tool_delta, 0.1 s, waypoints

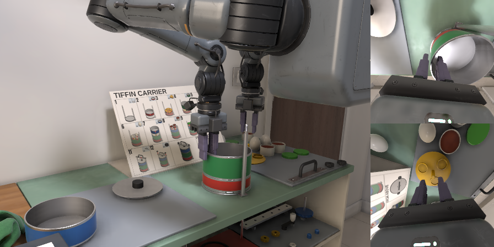R 237 292 1175, 0 100 0, 92 0 -39, 30. L 69 303 909, 0 100 0, 88 0 47, 22. Base. Camera 414, 0 23 97, 100 -1 0

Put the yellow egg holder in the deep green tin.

R500500500 L500499472500500499504 B500500500
